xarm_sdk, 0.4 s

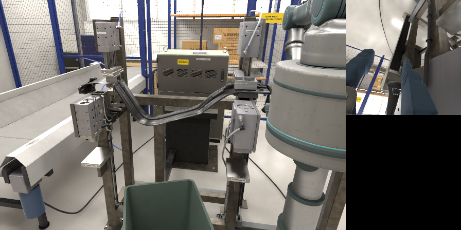R 333 -257 879, 59 -37 -72, 54 84 0, 66. Camera -282 801 1351, 76 -54 -36, -57 -82 0
arm.set_servo_cartesian([333.2, -256.6, 879.3, 179.9, 44.0, 147.6])
arm.set_gripper_position(625)

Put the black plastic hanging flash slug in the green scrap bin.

arm.set_servo_cartesian([360.8, -250.1, 881.8, 180.0, 51.4, 153.6])
